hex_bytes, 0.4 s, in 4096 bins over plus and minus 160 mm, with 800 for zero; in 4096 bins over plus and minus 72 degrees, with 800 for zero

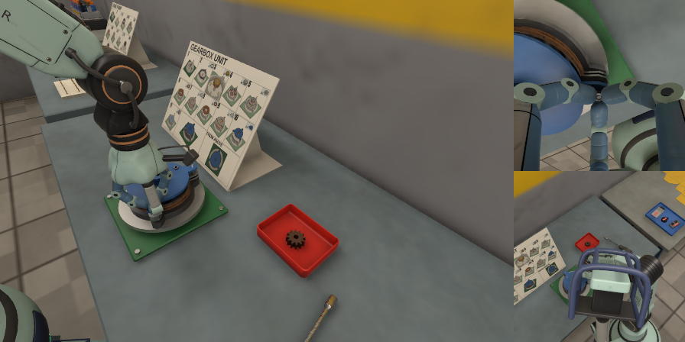R -194 379 357, 0 100 0, -42 0 -91, 7, tips 0 -12 133, 10 5 133, -10 6 133. Base. Camera 465, 2 62 78, 100 -3 0

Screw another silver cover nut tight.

7F37F77F77FE7FE2ABE678007F28008008008007F48067FF800800800
